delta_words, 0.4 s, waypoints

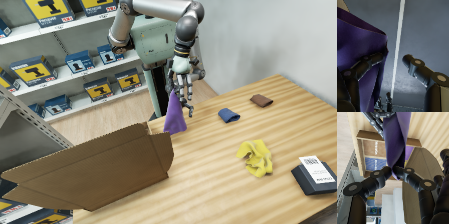R -27 421 504, -28 94 -20, 59 0 -81, 0, tips 0 -10 143, 23 78 145, 0 6 145, -23 77 145. L 17 632 520, 27 0 -96, 96 0 27, 30, tips 0 25 145, 23 -100 132, 0 -23 147, -23 -100 131. Base. Camera 805, -9 74 66, 99 12 0

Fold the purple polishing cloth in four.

R right 0t500507497i500500500m500489494r500500500 L down 1 near 4 close 8t500499499i500498498m500504498r500498498 B500500500
